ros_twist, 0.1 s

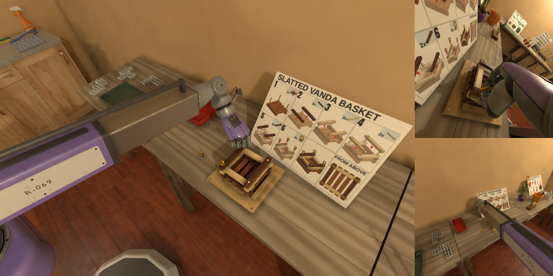R 716 -286 881, 1 0 -100, -41 -91 -1, 0, tips 16 43 102, 20 52 101, 7 33 76, -8 30 68, -18 31 61. Base. Camera 262 -527 1485, 51 45 -73, 54 -83 -14

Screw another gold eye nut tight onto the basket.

twist: {linear: {x: 0.001, y: -0.003, z: -0.003}, angular: {x: 0.00, y: -0.05, z: 2.20}}
gripper: {position: 0.013}
thumb: {thumb_x: 0.005, thumb_y: -0.037, thumb_z: -0.005}
index: {index_x: 0.001, index_y: 0.017, index_z: -0.008}
middle: {middle_x: -0.010, middle_y: 0.018, middle_z: 0.065}
ring: {ring_x: -0.009, ring_y: 0.000, ring_z: -0.015}
little: {little_x: 0.000, little_y: -0.001, little_z: -0.026}
cmd_vel: {linear: {x: 0.000, y: 0.000}, angular: {z: 0.00}}
